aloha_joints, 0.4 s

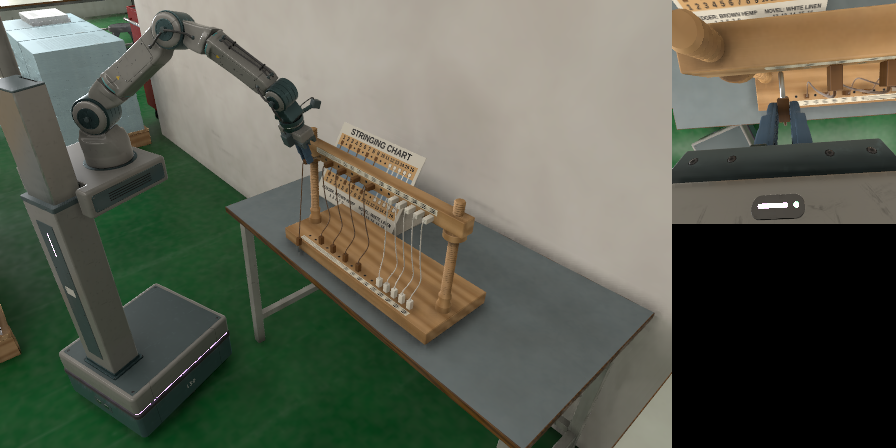R joints 62 45 -20 77 38 54 103, 300 -612 334, 32 -11 -94, -33 -94 0, 13. Torso joints 608. Base. Camera -797 -1377 977, 71 43 -55, 52 -86 0
[1.088, 0.784, -0.342, 1.338, 0.662, 0.950, 1.799, 0.12, 0.608, 0.000, 0.000, 0.000]

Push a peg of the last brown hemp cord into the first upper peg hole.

[1.081, 0.794, -0.343, 1.318, 0.661, 0.955, 1.814, 0.00, 0.608, 0.000, 0.000, 0.000]
